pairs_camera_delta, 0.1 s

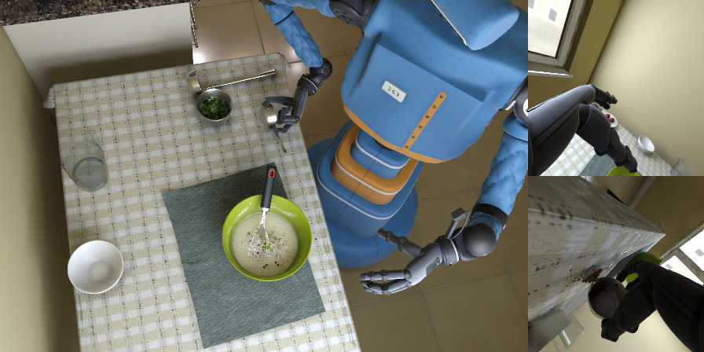R 16 -184 1796, -96 25 -14, 25 97 1, 39, tips 17 7 120, 27 81 115, 6 45 63, -14 43 56. L 241 173 1248, -89 -17 41, 38 -78 49, 96, tips 17 13 122, 29 -106 124, 6 -107 125, -18 -107 121. Camera 1658, 8 -38 -92

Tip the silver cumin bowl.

R: position x=-1 y=+0 z=-2 rotation rx=+0.6 ry=+1.9 rz=-0.7 grip=-15 thumb thumb_x=+2 thumb_y=+11 thumb_z=-1 index index_x=-1 index_y=-9 index_z=-2 middle middle_x=+0 middle_y=+0 middle_z=+0 ring ring_x=+0 ring_y=+0 ring_z=+0 | L: position x=+0 y=+0 z=+0 rotation rx=+0.0 ry=+0.0 rz=+0.0
